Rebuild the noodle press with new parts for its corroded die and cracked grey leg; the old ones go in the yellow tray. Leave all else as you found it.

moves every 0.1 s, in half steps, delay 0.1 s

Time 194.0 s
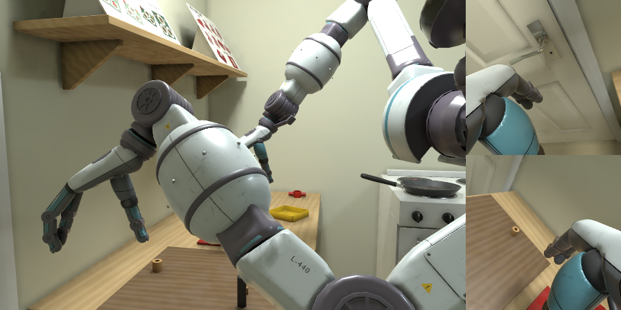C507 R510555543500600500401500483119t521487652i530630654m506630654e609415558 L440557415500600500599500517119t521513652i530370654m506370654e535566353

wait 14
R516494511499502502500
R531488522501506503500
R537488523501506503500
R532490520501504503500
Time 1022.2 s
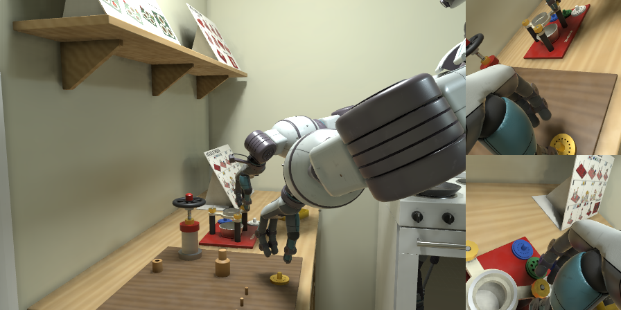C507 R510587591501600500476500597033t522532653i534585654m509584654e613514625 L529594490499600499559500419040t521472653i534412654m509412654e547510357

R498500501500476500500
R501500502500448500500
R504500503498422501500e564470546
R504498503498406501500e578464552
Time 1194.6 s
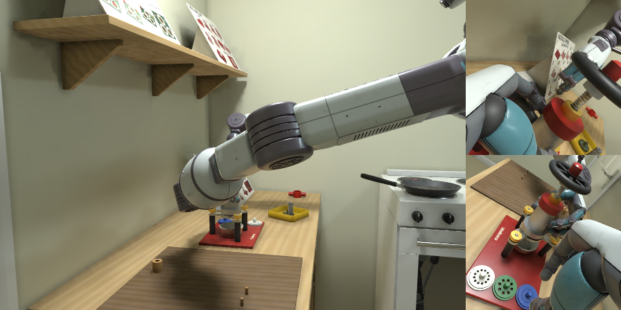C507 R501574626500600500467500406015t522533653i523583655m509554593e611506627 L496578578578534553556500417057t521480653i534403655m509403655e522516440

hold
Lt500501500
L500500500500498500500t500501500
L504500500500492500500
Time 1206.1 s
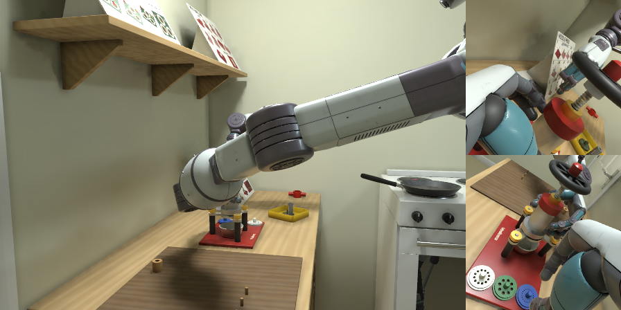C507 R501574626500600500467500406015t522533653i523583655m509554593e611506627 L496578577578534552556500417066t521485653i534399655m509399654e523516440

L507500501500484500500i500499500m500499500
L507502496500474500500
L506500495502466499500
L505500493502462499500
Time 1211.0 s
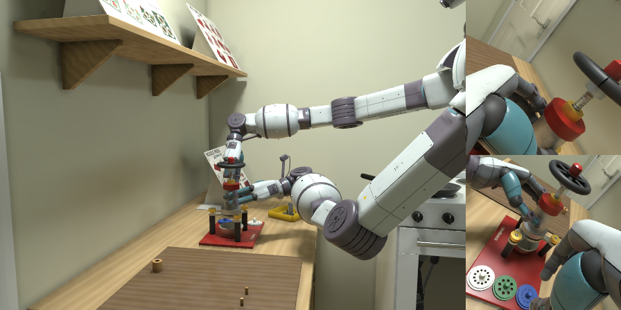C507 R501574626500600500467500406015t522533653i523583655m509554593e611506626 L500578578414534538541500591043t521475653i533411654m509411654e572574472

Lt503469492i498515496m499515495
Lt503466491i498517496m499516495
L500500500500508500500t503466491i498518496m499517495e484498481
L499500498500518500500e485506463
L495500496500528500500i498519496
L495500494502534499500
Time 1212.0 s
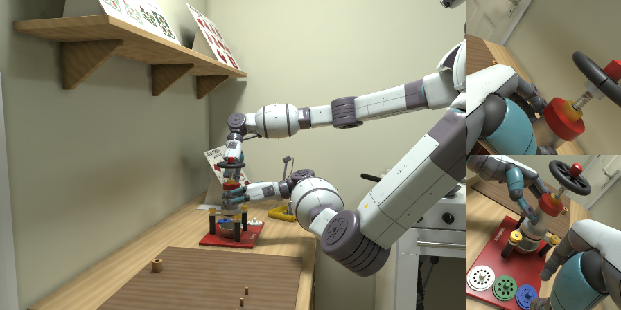C507 R501574626500600500467500406015t522533653i523583655m509554593e611506626 L500578577433535565570500572042t521474653i533412655m508411654e564575449

L494500496500538500500e464482422
L492500497500538500500e468480424
L493500499502538499500e467474427
L493502499502538499500e465470431
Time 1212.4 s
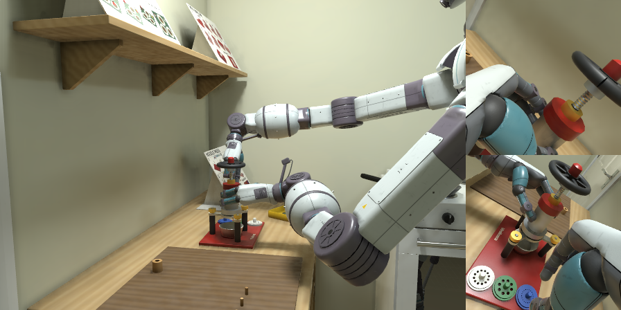C507 R501574626500600500467500406015t522533653i523583655m509554593e611506626 L499578577452535581586500551042t521474653i533412655m508412654e557571433

L493500499500540500500e465466435
L493502499500540500500e466464439
L494502501500538500500e466460446
L494502501500538500500e465456453
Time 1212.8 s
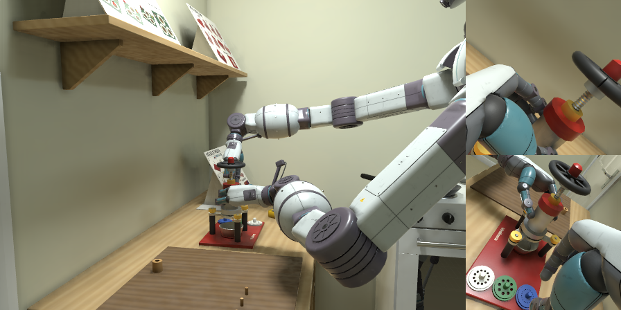C507 R501574626500600500467500406015t522533653i523583655m509554593e611506626 L499578577474535590596500528042t521474653i533412655m508412654e551565423

L494500501502538499500e465454457
L495500503502538499500e465450466
L494500505500538500500
L494500505500538500500
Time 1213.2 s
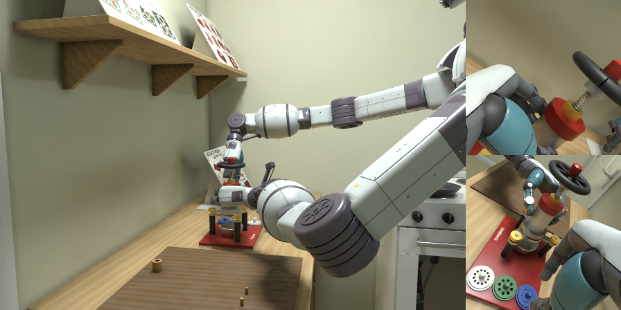C507 R501574626500600500467500406015t522533653i523583655m509554593e611506627 L498578577499534594600500501042t521473653i533411655m508411654e544556414

L496500505500538500500
L496502506500538500500
L495500507499538498500
L496500509500538500500
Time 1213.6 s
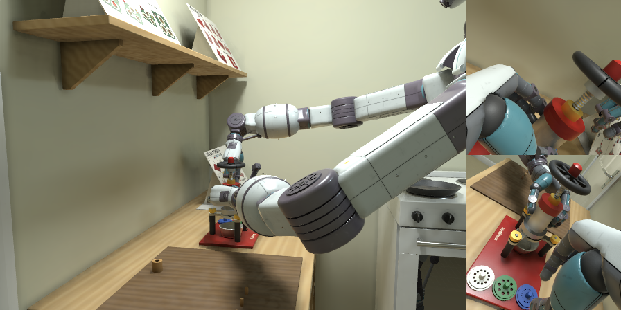C507 R501574626500600500467500406015t522533653i523583655m509554593e611506626 L497578577527534590596500471042t521473653i533411655m508411654e533539412

L497500508500538500500
L497500508498538501500
L497500508498538501500
L498500510498538501500e476452555
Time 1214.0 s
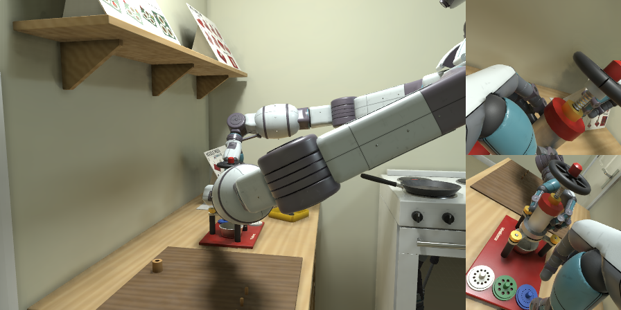C507 R501574626500600500467500406015t522533653i523583655m509554593e611506626 L497578577551534579584500446042t521473653i533411655m508412654e526525419

L498502510500538500500e484466562
L500502509500536500500e489474566
L500500509498532501500e493482564
L502500508498528501500
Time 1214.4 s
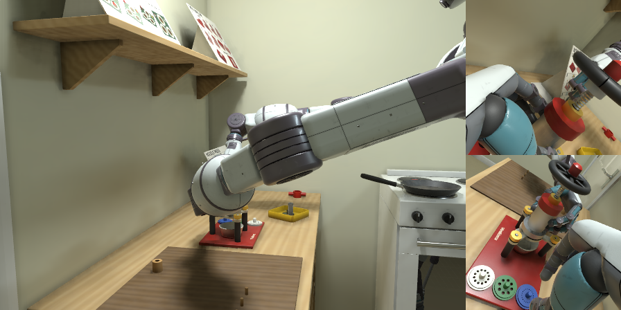C507 R501574626500600500467500406015t522533653i523583655m509554593e611506627 L496578577568533565569501428042t521473653i533411655m508412654e523520429

L503500505498522501500
L505500504500514500500
hold
L505500502500502500500
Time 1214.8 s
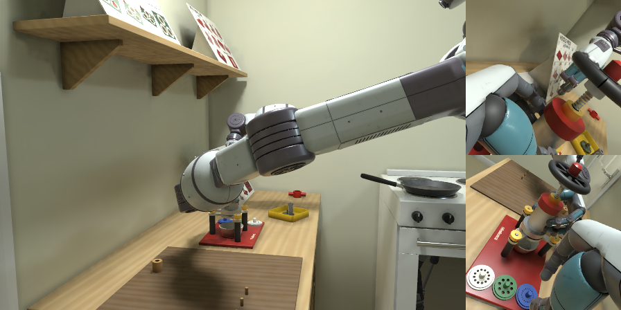C507 R501574627500600500467500406015t522533653i523583655m509554593e611506627 L496578578578534553556500417041t521473653i533411655m508412654e523518439

hold
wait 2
L502498499
hold
hold
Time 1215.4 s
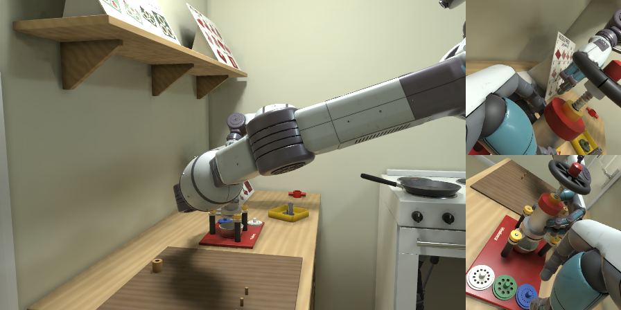C507 R501574627500600500467500406015t522533653i523583655m509554593e611506627 L496578578578534553556500417041t521473653i533411655m508412654e523518439

hold
Lt502480495i499512497m500510497
Lt500497500i500502500m500502500
Lt500501500i500499500m500499500
hold
Lt500501500i500500499
Li500500499m500500499
Lt500504500i500497500m500497500
Lt501507500i500493500m501493500
Lt501509500i500490500m501488500
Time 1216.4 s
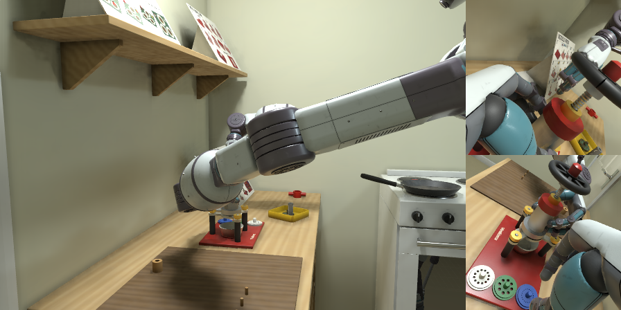C507 R501574626500600500467500406015t522533653i523583655m509554593e611506627 L496578577578534553556500417048t520476653i533407655m508408654e523518439

Lt501507500m501492500
L498502501i500497500m500497500
Lm500501500
L501500502500496500500t500501500
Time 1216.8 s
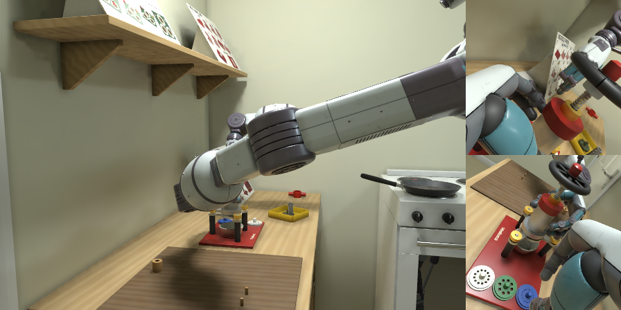C507 R501574626500600500467500406015t522533653i523583655m509554593e611506627 L496578577578534553556500417067t521485653i533398655m509398654e523518439

L504500500500490500500
L507502496500480500500t500501500m500499500
L507502496500472500500
L506500495500466500500
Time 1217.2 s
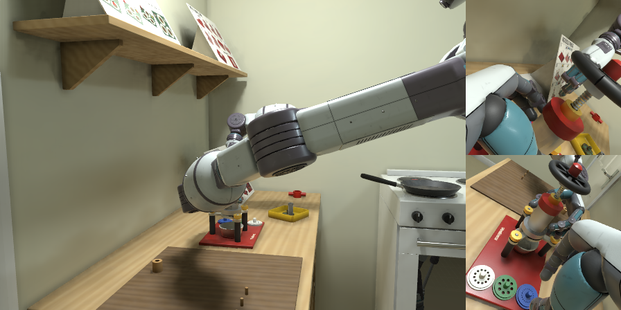C507 R501574626500600500467500406015t522533653i523583655m509554593e611506627 L497578578574534558562500422067t521486653i533398655m509399654e523519435

L506498495500462500500
L506498495500462500500
L509500495500462500500
L508500498502462499500
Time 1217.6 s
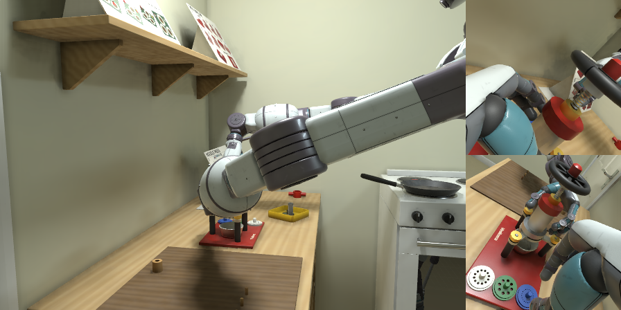C507 R501574626500600500467500406015t522533653i523583655m509554593e611506627 L497578577553535577582500443068t521486653i533398655m509398654e526525418

L508502498502464499500
L508500498500464500500
L507498496500462500500
L508500498503462501500
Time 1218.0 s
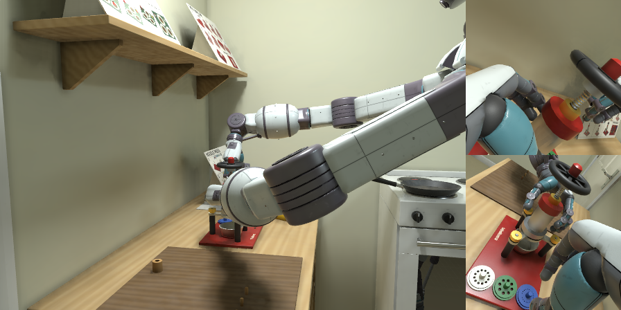C507 R501574626500600500467500406015t522533653i523583655m509554593e611506627 L498578577531535588594499467068t521486653i533398655m509398654e534540412

L509502500503462501500e555588503
L507502501500462500500
L508500503500462500500
L509504504503462501500
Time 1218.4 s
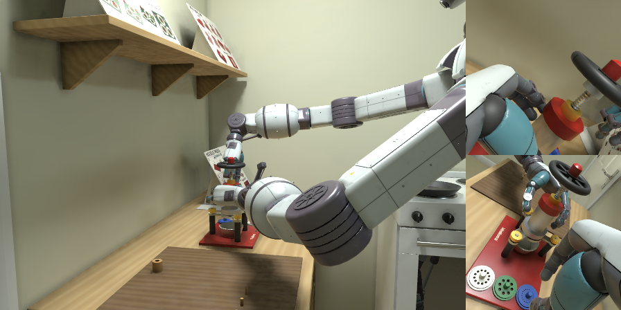C507 R501574626500600500467500406015t522533653i523583655m509554593e611506627 L498578577509535593600500490068t521486653i533398655m509398654e542552412

L509502504503462501500
L509500504501462502500e543554545
L509500504500462500500e540546552
L510502506500462500500e542544560
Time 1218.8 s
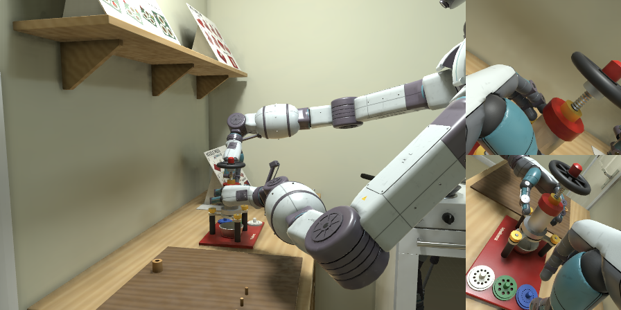C507 R501574626500600500467500406015t522533653i523583655m509554593e611506627 L498578577480535592598500521068t521486653i533398655m509398654e553567422

L511502508501462502500e542542564
L506500508501460502500e538536570
L506502508500460500500e538532575
L507500510500462500500e537526577
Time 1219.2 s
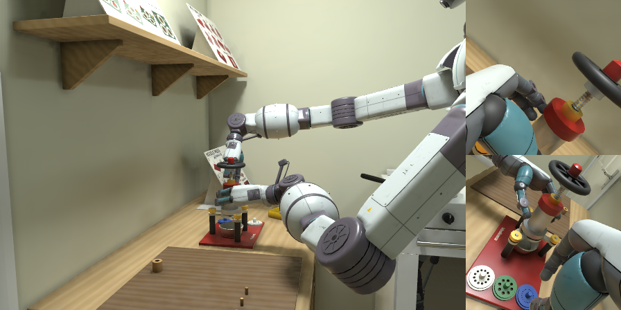C507 R501574626500600500467500406015t522533653i523583655m509554593e611506627 L499578577456535583588500547068t521486653i533398655m509398654e561575435

L509500509501462502500e537522577
L507500510501462502500e536516583
L507500510500462500500e535510586
L505500511500462500500e534504588
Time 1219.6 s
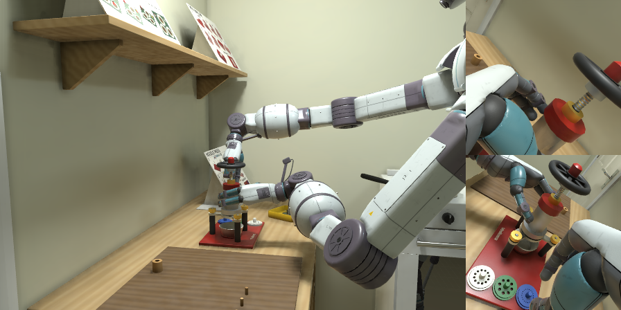C507 R501574626500600500467500406015t522533653i523583655m509554593e611506627 L499578577435534568573500569068t521486653i533398655m509398654e568578450

L505502511500462500500e532498589
L506502512498464501500e530494586
L507500510498468501500e520486575
L506502508500474500500e503480559
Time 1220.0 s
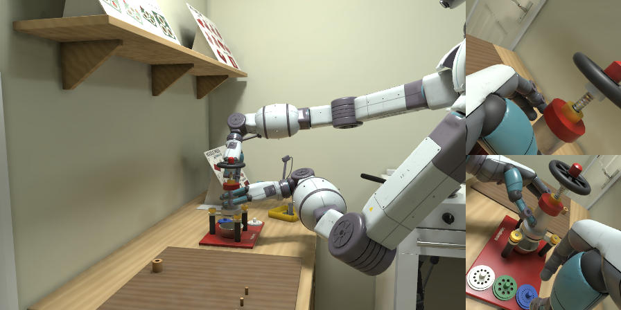C507 R501574626500600500467500406015t522533653i523583655m509554593e611506627 L500578577420534549552500585068t521486653i533398655m509398654e574577466

L503500505500480500500e492478542
L500500504500488500500e490482530
L499498503500494500500
hold
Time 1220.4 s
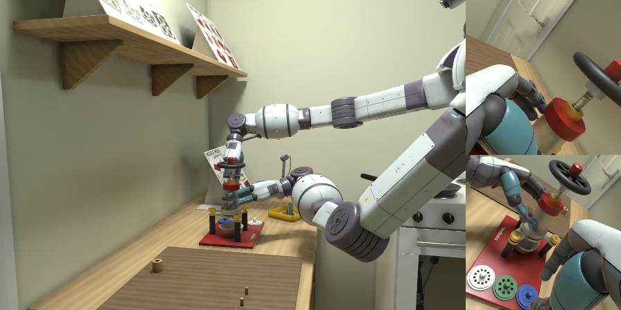C507 R501574626500600500467500406015t522533653i523583655m509554593e611506627 L500579578414534539542500591068t521486653i533398655m509398654e573574472

hold
hold
Lt500497500i500503500m500502500
Li500501500m500501500e490494498
Lt501487499i500506499m500506499
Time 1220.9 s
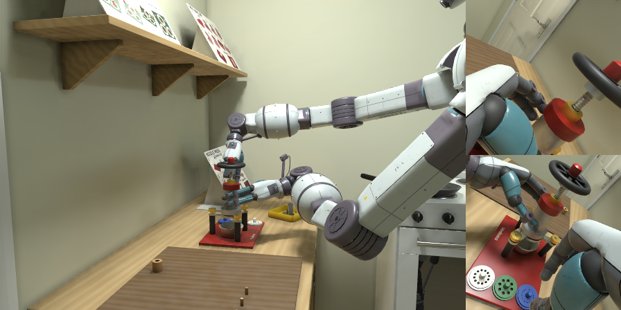C507 R501574626500600500467500406015t522533653i523583655m509554593e611506627 L500578578414534538541500591066t521485653i533400655m509399654e572574472

Lt500498500i500502500m500502500
Lt500494500i500504500m500503500
L500502500t499504501i500499501m500500501
Lt500499500i500502500m500502500
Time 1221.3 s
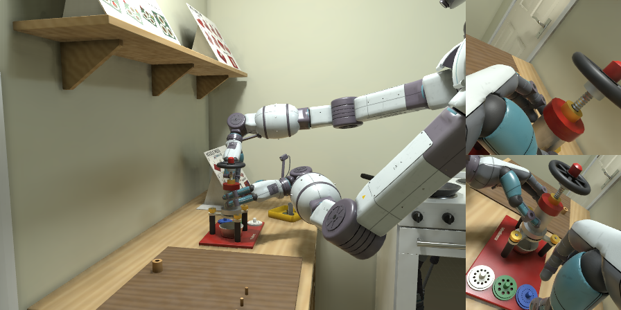C507 R501574626500600500467500406015t522533653i523583655m509554593e611506627 L500578578414534538541500591055t522478653i533403655m509402654e571573472

Lt500496500i500505500m500504500
Lt500495500i500506500m500505500
Lt500496500i500506500m500504500
Lt500501500i500506500m500504500
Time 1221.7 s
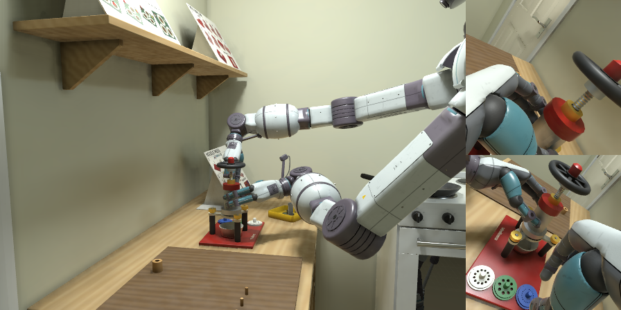C507 R501574626500600500467500406015t522533653i523583655m509554593e611506627 L500578578414534538541500591048t522476653i533409655m509407654e572573472

Li500503500m500504500
L499500498500504500500i500501500m500504501
L499500498500512500500m500504500
L498500496500520500500t500490499i500507499m500503499e497516459
